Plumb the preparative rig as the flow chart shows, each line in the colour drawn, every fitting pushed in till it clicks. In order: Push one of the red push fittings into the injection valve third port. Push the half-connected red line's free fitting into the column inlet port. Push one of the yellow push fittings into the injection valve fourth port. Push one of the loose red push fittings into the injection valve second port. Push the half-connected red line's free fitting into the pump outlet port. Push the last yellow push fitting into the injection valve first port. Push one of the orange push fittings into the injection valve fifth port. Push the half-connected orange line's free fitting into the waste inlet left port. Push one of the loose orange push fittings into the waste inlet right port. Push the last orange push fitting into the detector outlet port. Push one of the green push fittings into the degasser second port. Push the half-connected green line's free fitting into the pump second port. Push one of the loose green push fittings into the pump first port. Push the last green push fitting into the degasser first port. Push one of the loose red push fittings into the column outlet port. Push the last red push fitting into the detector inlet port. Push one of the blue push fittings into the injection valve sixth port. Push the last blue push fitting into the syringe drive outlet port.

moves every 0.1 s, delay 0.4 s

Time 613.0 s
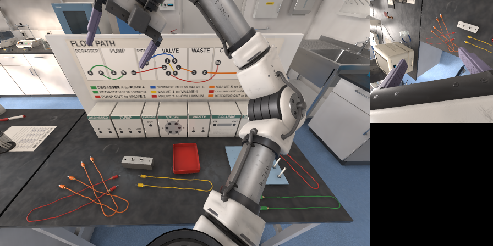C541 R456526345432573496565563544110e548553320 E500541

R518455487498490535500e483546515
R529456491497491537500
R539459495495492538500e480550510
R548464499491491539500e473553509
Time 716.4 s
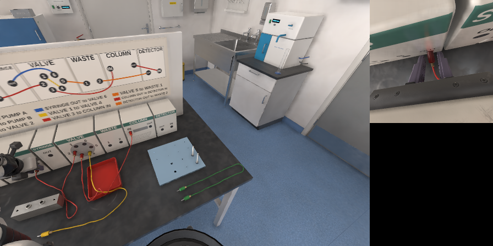C541 R330654344479587545590500543026e411591261 E500541

R512466475e497474458
R514461469
R515461467500501500500
R515464467
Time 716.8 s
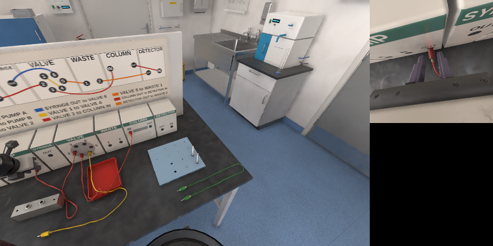C541 R332647340478586545590500543026e410586252 E500541

R514466471
R511472476e507481472
R509478481
R505488489
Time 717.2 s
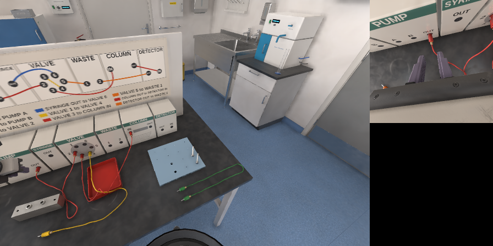C541 R337632328478586545590501543026e411577234 E500541

R502495496
hold
hold
B500501501
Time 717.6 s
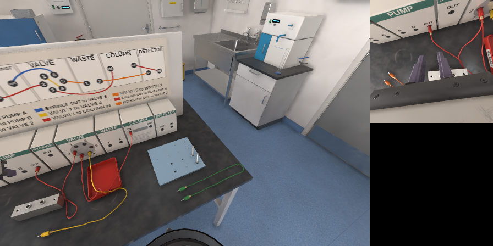C541 R341623320478586545590500543026e413571225 E500541

B499502508
B498505522
B497509539
B496513553
B495515563
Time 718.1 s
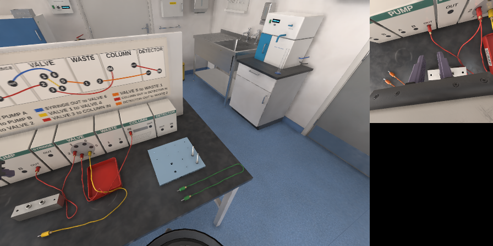C541 R341622320478586545590500543026e413571224 E500541

B495516570
B494517573
B494517571
B494515565
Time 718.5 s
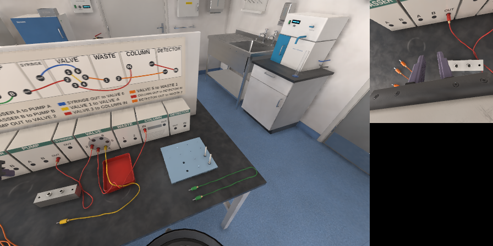C541 R341622319478586545590500543026e411571222 E500541

B496513556
B497510544
B498507529
B499503513
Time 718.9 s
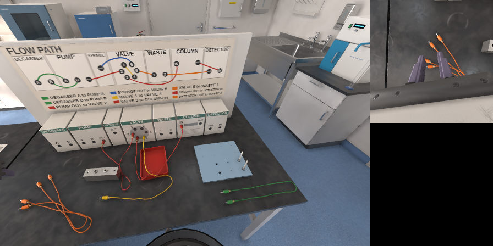C541 R341623319479586545590500543026e412571222 E500541

hold
hold
hold
hold
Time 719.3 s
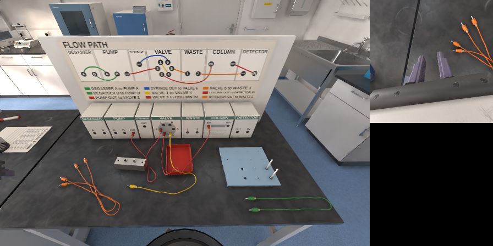C541 R341623320479586546590500543026e413571224 E500541

hold
hold
hold
E509501
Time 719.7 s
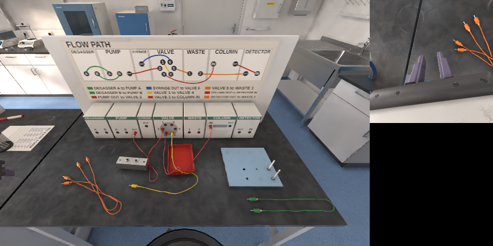C541 R341622320478586545590500543026e413571225 E500541

E533503
E565506
E592509
E603510
E591509
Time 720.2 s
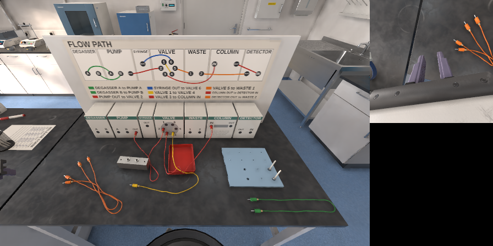C541 R344622325480586546592500540026e413571228 E502541

E560506
hold
hold
hold
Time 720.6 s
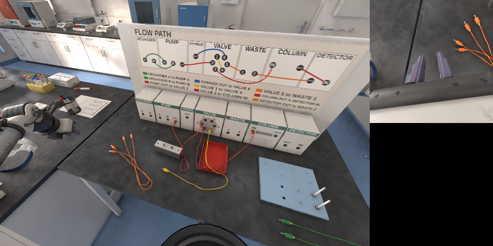C543 R391622377499586550600500503026e418570261 E524543

hold
hold
hold
R509502496500498500500
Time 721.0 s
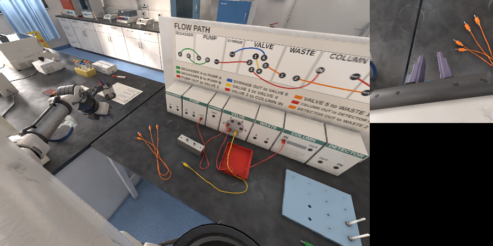C544 R407621387504586550600500492026e422570269 E530544

R519503491500495500500
R530505486500492500500
R537506483500490500500e499480482
R544508481500488500500
R547508479500487500500
R548510478500486499500e504478493
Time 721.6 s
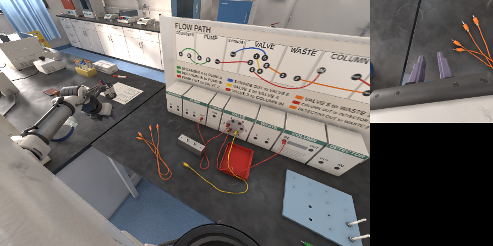C544 R412622385501586550600500496026e421568265 E530544

R548510478499486499500
R549510478500486499500
R550510478500487500500
R550509478500487500500e505491514
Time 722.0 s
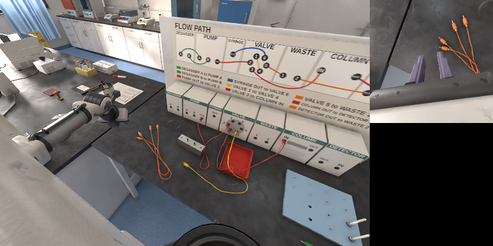C544 R430625377492586550599501514026e422558260 E530544

R550509478499486499500e506492520
R550510478500486499500e507495524
R549511477500486499500
R550510477500486500500
